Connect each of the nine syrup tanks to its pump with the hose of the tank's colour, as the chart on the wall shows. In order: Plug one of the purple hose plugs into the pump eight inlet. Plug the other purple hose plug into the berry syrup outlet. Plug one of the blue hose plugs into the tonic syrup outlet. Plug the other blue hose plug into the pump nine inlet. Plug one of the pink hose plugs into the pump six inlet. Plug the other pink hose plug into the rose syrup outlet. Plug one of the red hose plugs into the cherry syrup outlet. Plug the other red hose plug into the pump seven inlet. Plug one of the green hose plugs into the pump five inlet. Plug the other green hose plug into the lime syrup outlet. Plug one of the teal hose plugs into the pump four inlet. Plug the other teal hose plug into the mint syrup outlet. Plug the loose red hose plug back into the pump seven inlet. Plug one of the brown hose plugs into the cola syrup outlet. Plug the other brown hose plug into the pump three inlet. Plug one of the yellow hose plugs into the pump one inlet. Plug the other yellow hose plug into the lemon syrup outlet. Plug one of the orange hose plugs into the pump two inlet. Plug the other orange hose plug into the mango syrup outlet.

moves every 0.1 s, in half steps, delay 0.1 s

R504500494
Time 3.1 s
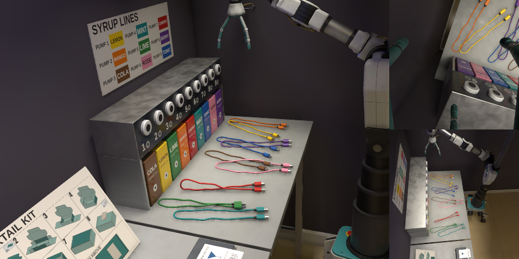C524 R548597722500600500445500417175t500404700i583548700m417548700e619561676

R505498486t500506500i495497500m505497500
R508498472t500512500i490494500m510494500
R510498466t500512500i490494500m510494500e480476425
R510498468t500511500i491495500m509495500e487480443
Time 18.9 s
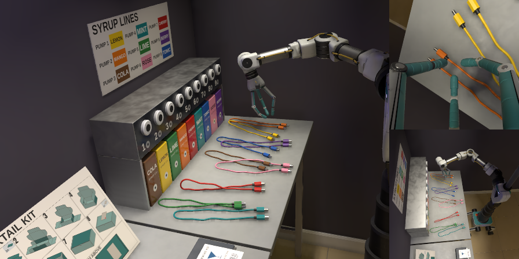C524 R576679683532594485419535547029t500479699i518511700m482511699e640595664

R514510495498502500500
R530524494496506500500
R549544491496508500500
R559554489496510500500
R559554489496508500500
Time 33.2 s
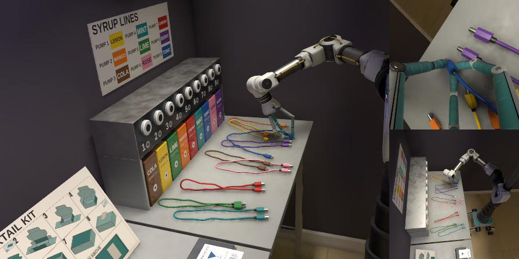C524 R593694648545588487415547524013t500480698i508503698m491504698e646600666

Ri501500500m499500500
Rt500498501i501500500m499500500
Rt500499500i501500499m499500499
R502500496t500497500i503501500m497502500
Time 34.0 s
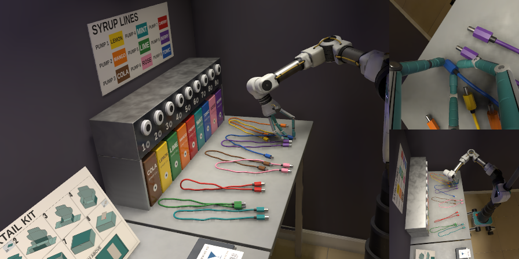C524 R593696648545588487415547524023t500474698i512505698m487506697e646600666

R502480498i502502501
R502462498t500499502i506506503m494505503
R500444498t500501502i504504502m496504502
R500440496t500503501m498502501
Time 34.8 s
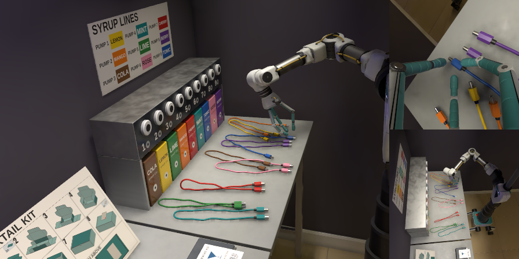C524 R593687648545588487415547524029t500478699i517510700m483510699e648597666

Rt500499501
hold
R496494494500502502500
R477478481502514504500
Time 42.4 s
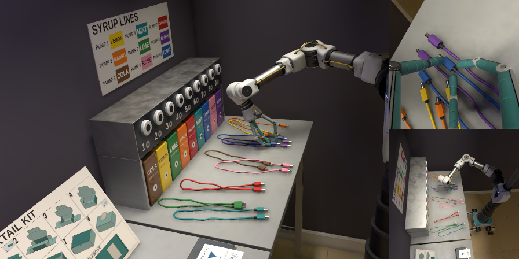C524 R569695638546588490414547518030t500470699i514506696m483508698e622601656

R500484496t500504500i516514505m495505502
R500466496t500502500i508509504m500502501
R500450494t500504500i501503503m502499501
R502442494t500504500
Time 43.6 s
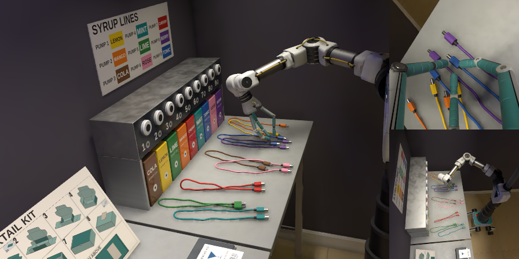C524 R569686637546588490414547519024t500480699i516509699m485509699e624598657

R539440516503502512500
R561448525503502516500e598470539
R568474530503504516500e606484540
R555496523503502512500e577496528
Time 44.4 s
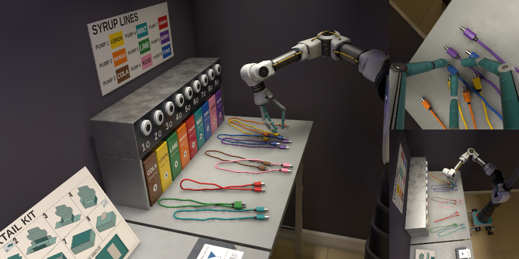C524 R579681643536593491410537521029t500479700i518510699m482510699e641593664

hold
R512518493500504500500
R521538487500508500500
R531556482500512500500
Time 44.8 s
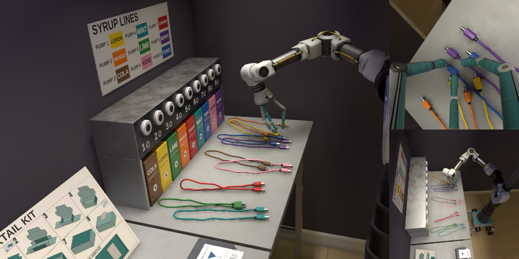C524 R580682643536593491410537522029t500479700i518510699m482510699e642593664

R531560482500512500500
R523556485
R515548489500506500500
R506538494
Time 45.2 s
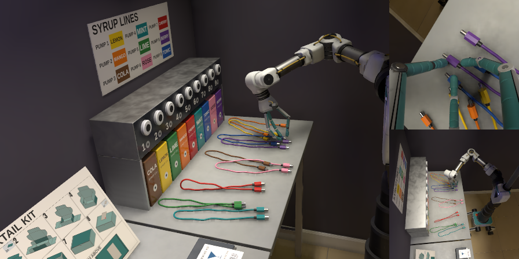C524 R584691641536593489411538527029t500479700i518510699m482510699e645597665

R504532496
R506522494
R510512495
R514510493
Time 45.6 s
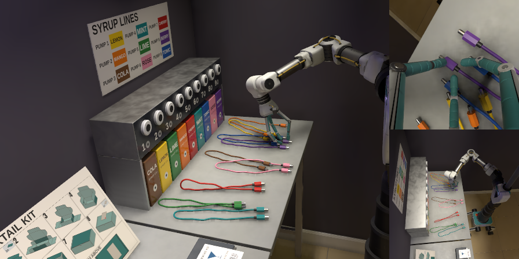C524 R585695640536593489412538528030t500477700i518510699m482510699e644600666

R516510493500500500500t500501500i498499500m502499500
R512510495496500492500t500501500i496498500m504498500e490500497
R508512496493500482500i496498500m504498500
R506512496493500482500i496498500m504498500
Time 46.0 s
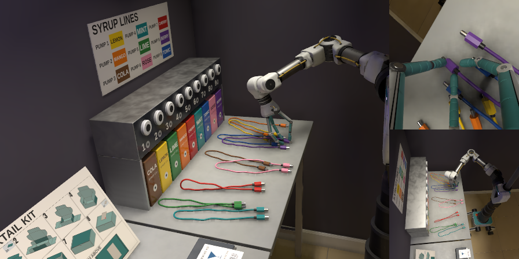C524 R586695640538592488412540527025t500478699i515509699m485509699e645600666

Ri496498500m504498500
hold
R506506496i501502501m503499501
R506498496t500506498i494498498m505498498
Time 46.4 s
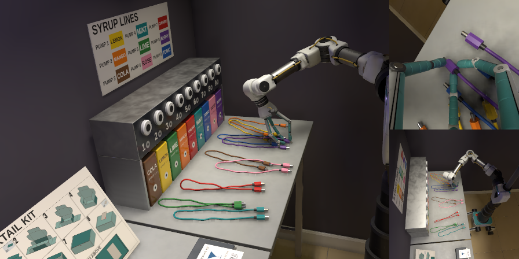C524 R587696639544589486415546526020t500477699i512506699m488506699e640600664

R506490496t500509497i491496497m508497497
R506478496t500510497i490495496m509496496
R502464496i489493496m510493496
R500450496t500507499i487492495m512492495
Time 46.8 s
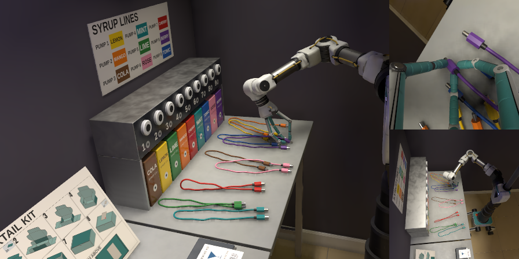C524 R587695639545588486416547526016t500481698i511506698m490506699e641600664

R500444496t500508499i486492495m514492495
R500454498t500509498i486492494m515493494
R502470498t500511497i485492494m516493494
Rt500512496i484491493m517492493
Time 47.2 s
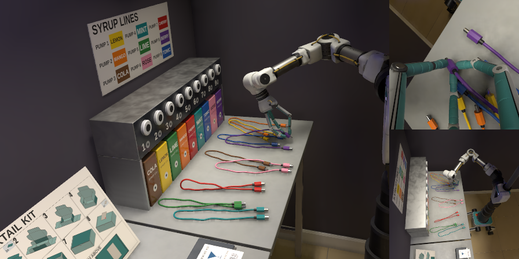C524 R587687639544589486415546526014t500481699i510505698m490504698e642597665

Rt500513496i482490492m518491492
R500496496
hold
hold
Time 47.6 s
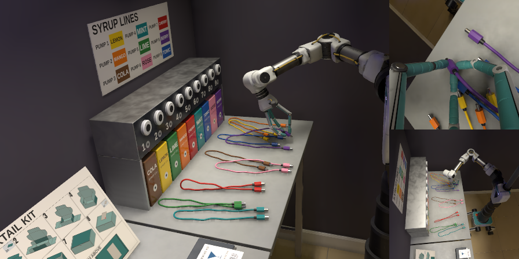C524 R587686639544588486416547526013t500482698i509505698m491505698e642596665

hold
hold
hold
hold
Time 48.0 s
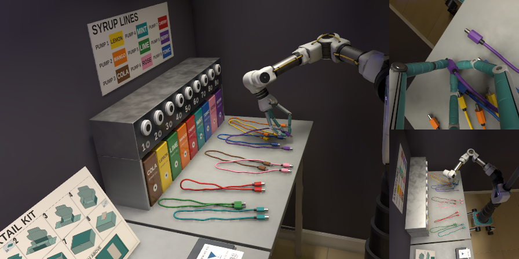C524 R587686639544588486416547526013t500482698i509505698m491505698e642596665

hold
hold
R487494509490478503500
R473492521480456507500t500519493i472485486m527485486
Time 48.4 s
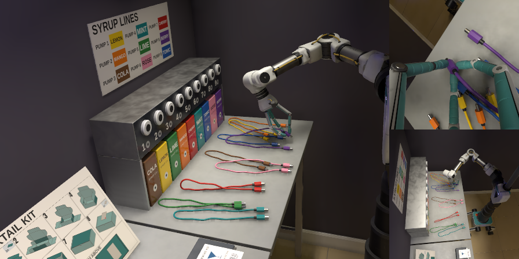C524 R587686639544588486416547526013t500482698i509505698m491505698e642596665

R456488536469434510500t500522492i469484484m530483484e464508490
R445488545465424514500t500522492i469483484m531483484e461508488
R435484555467416524500m531483483
R425484562474408535500
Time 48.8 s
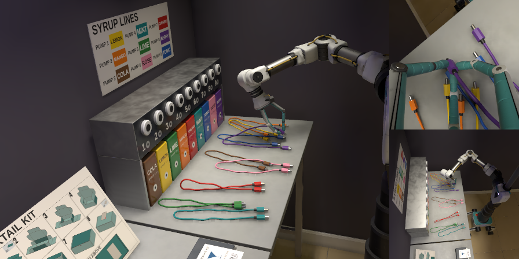C524 R581685645544589486410543490011t500483698i508505698m491504698e638597663

R418482572485400549500
R412484577499392560500e537502512
R407488581512386567500e561504519
R405490583524382569500
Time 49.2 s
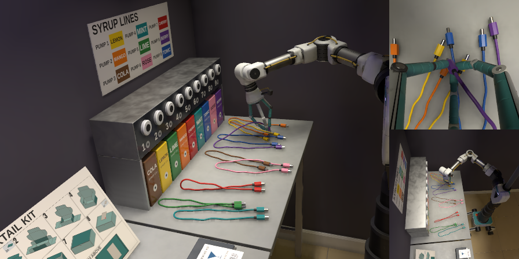C524 R566684657525597497421519442011t500483698i508505698m491504698e638598663

R405494583538378568500
R403488581550378567500
R408470571565380562500e591530521
R413448559577384556500e593526515
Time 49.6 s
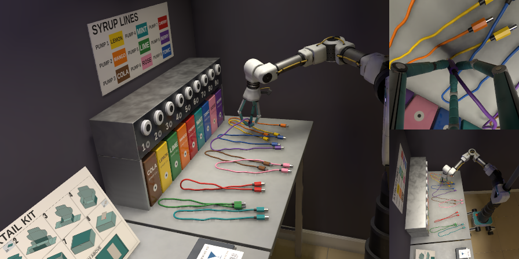C524 R548683672484597519466513407011t500483698i508505698m491504698e649601667

R424420542587390549500
R434400526596398543500
R445388517602408536500
R451382511607418528500
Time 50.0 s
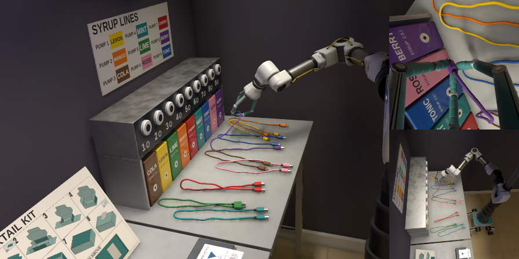C524 R535672680449578536507545411011t500483698i508505698m491504698e662604669

R454384507605428518500
R458386508600438505500m532484483
R464400506591448489500
R470414506579456478500
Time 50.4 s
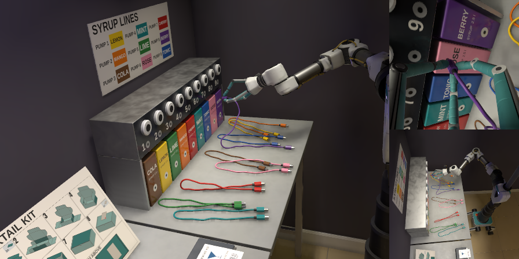C524 R525651683423545544530588462011t500483698i508505698m492504698e669607670

R476434505561466475500
R484454501543476478500e494472500
R492472500527486487500
hold
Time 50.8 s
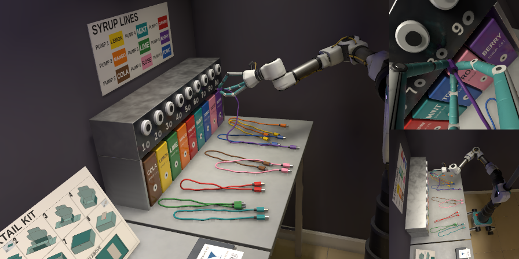C524 R521641685420540544544590498011t500483698i508505698m492504698e668603670

R500492498
hold
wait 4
R500496498500500498500
hold
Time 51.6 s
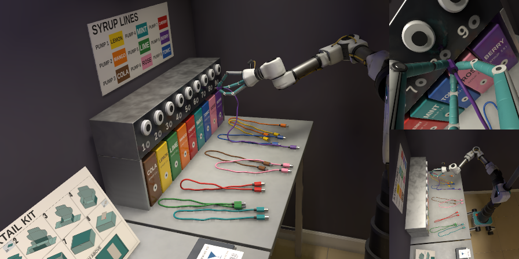C524 R520640685419539544545589503011t500483698i508505698m492504698e668602669

hold
hold
R494496502
R486494507500500502500
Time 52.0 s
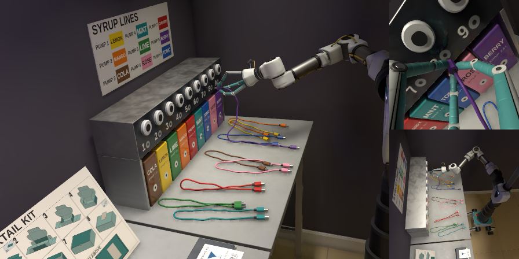C524 R520640685420540544546589503011t500483698i508505698m492504698e667601669

R481494509
R484494507
R488496503
R490496501
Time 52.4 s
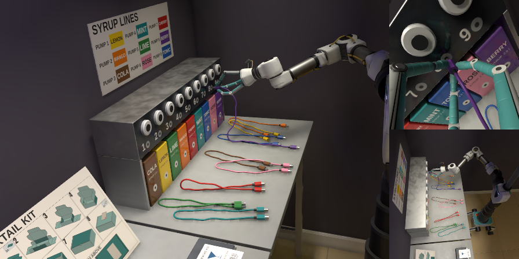C524 R518640686419539544545589503011t500483698i508505698m492504698e665601669

R490498501
R488498501
R488498503
R488498503t500520493i470482483
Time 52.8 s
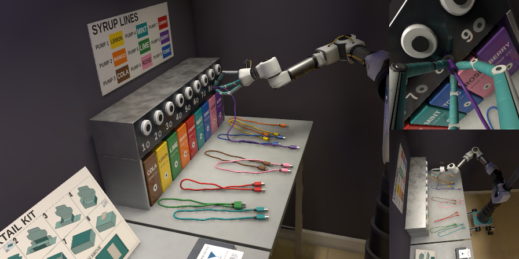C524 R516640687419539544545589503011t500483698i508505698m492505698e664601669

hold
hold
hold
hold
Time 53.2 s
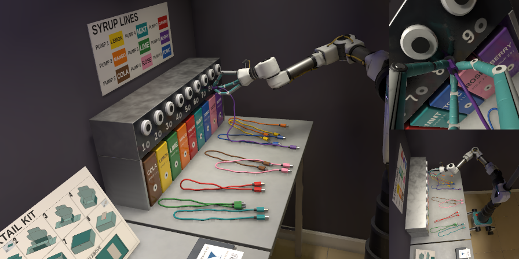C524 R515640688419539544545589503011t500483697i508505697m492505698e663601669

R492498502t500524491i465479479m537480478
R486498505t500529489i460476475m542477474
R480500507t500530488i459476473m543477473
R477500509i459475473
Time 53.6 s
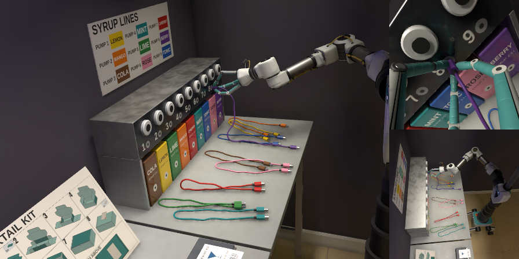C524 R515639688419539544545589503011t500484697i508505697m492505697e662601669

R475500509m543475472
R475502511
R477502509t500531487i461475475m540475475
R486502505
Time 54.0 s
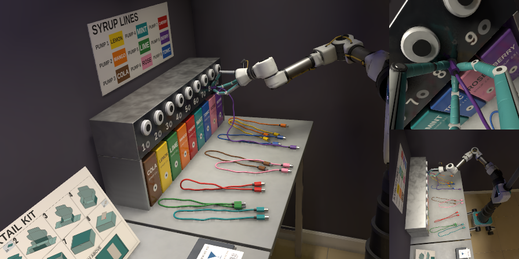C524 R513639688419539544545589503010t500485696i507507697m493507697e660601669

R492502502
R500500500
R504500496
R508500494
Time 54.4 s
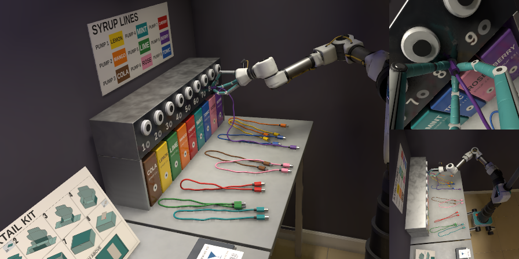C524 R513639688419539544545590503010t500486696i507507697m493507697e660601669

hold
hold
hold
hold
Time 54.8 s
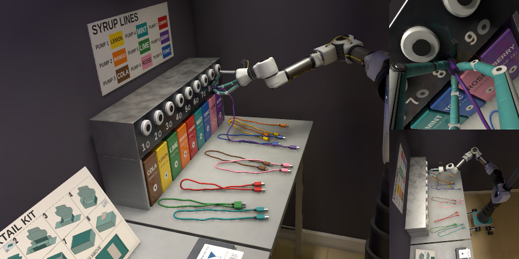C524 R513639688419539544544590503010t500485696i507506697m493506697e661601669

R502498496
R498496498t500524491i469481483m531481483
Rt500508498i489493496m511493496
Rt500499500i501500500m499500500
R498498498t500498500i501500500m499500500
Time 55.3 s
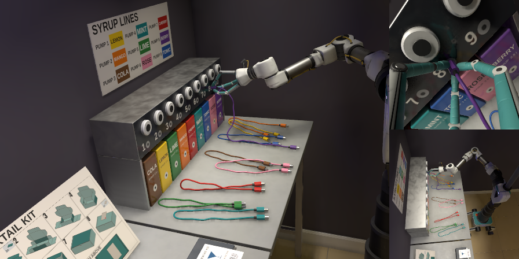C524 R513639688419539544545589503012t500484697i508507698m492507698e661601669

Rt500498500i501500500m499500500
Rt500498500i501500500m499500500
Rt500495501i506503500m494503500
Rt500491502i511505501m490505501
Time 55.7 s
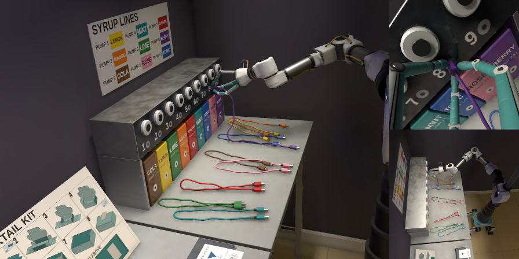C524 R513639689419539544545589503017t500481697i510508698m490508698e661601669

Rt500490503i510504501m491504501
Rt500489503m494502501
R500494496t500488503
R511488491t500487503
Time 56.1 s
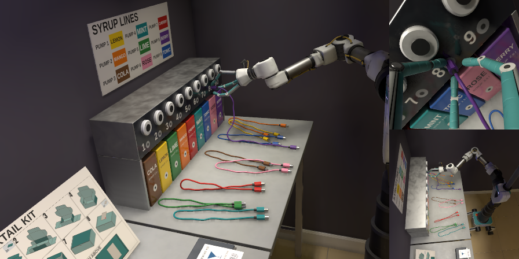C524 R513640688419539544545589503034t500477698i520512699m480512699e661601669

R525480481t500486503m499500500
R544472472t500488502
R560468463498502500500t500494501
R576460456494504504500t500499500
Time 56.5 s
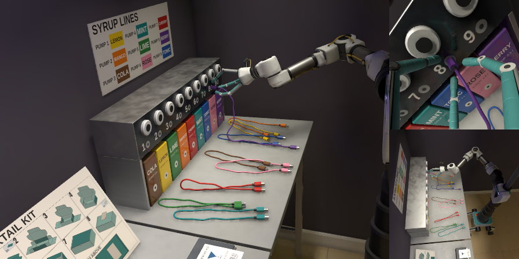C524 R517638686419539544545589503043t500464701i520512699m479512699e664601669

R587458449484508507500t500504499i498499500m502499500
R599454443460520508500t500511499i498498500m503498500
R609450440436530507500t500514499
R616450434416544501500t500505499i495497499m506497499e567476492
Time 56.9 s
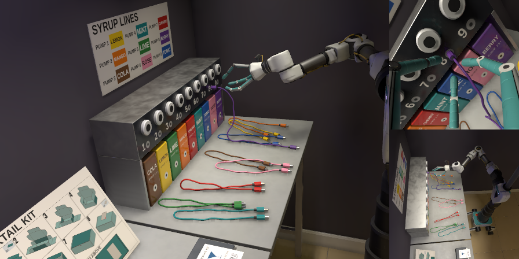C524 R531632679421542544541590489036t500471700i519511699m481511699e675601670

R620458430406552497500t500514495i480488493m520488493e557470491
R620472426400562493500t500501500i499500500m501499500
R618486424398570488500t500513497i490494496m510494496
R613506418399580484500t500496503i512507504m488507504
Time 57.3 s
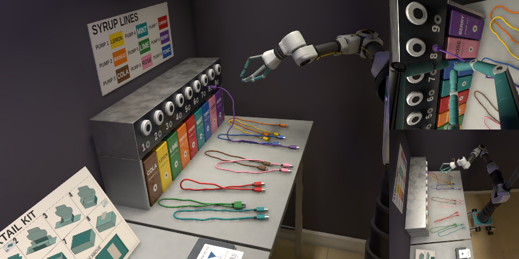C524 R549627670432563538531572438014t500481698i509505697m491505697e684598668

R605522416403590479500t500497502
R593540409407600475500
R583550406414606469500i503502501e462460498
R571564406422614466500e448458497
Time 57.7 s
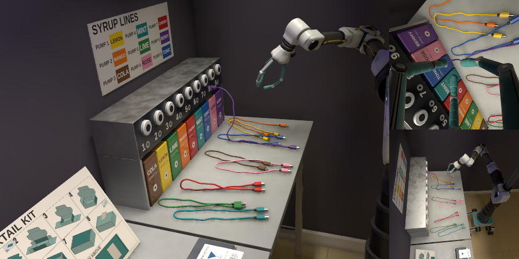C524 R567633657455585526498528404028t500479700i518510699m482510700e684593668

R561574407430618462500
R549588415442622457500
R540600422450624453500
R530614432461622448500e416490497
